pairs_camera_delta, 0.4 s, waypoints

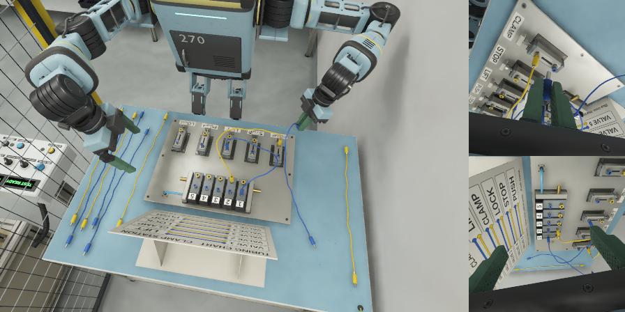R -265 -20 676, 36 45 82, -9 -86 51, 110. L 232 -107 911, -33 57 76, 29 82 -49, 11. Base. Camera 911, 1 -51 -86

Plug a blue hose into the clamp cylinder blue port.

R: position x=+0 y=+0 z=+0 | L: position x=-39 y=+34 z=-1 rotation rx=-2.4 ry=-6.2 rz=+24.3 grip=-11 | base forward=+0 left=+0 turn_left=+0.0
